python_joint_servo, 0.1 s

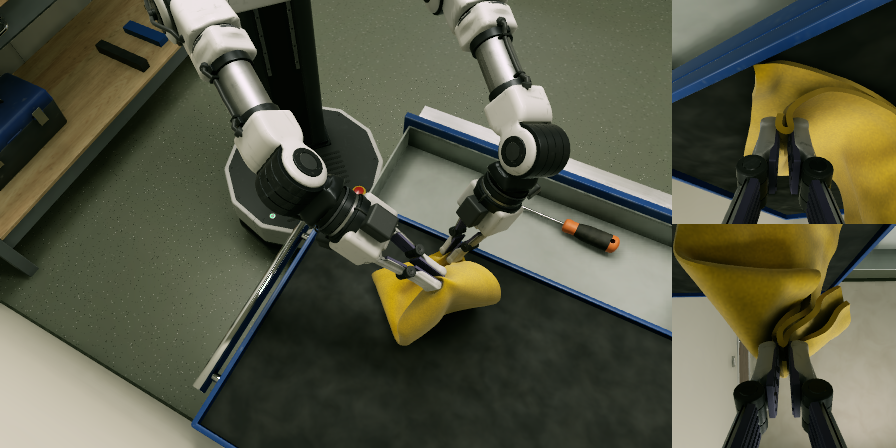R joints 108 -13 30 58 -39 -69, 859 43 1139, 56 64 -53, -76 65 0, 6. L joints 100 -3 23 25 -72 -81, 783 127 1011, 10 -41 -91, 97 23 0, 5. Torso joints 700. Camera 1087 -117 1766, -47 9 -88, 28 96 -5
right.servo_j([1.890, -0.231, 0.525, 1.011, -0.687, -1.203])
right.gripper.move(0.006)
left.servo_j([1.753, -0.050, 0.393, 0.443, -1.257, -1.407])
left.gripper.move(0.005)
torso.move(0.700)

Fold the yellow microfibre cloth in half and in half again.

right.servo_j([1.892, -0.231, 0.529, 1.015, -0.685, -1.207])
right.gripper.move(0.007)
left.servo_j([1.727, -0.053, 0.351, 0.412, -1.273, -1.398])
left.gripper.move(0.004)
